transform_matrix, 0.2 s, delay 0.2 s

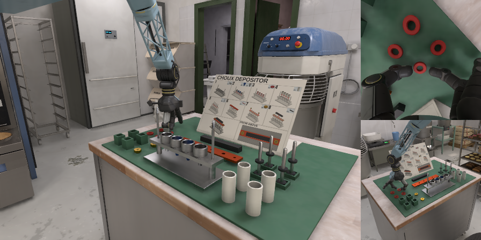R 784 378 921, 0 0 -100, 91 41 0, 36, tips 0 -31 158, 30 124 157, 0 29 160, -30 125 157. Camera -15 -260 1277, 78 56 -28, 58 -82 -2
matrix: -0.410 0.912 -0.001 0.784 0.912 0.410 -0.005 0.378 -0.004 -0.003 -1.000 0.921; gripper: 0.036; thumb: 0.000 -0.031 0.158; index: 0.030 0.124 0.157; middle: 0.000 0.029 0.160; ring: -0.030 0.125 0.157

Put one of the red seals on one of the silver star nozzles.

matrix: -0.411 0.912 0.000 0.783 0.912 0.411 -0.004 0.378 -0.004 -0.001 -1.000 0.913; gripper: 0.024; thumb: 0.000 -0.026 0.157; index: 0.030 0.124 0.158; middle: 0.000 0.021 0.159; ring: -0.030 0.124 0.158
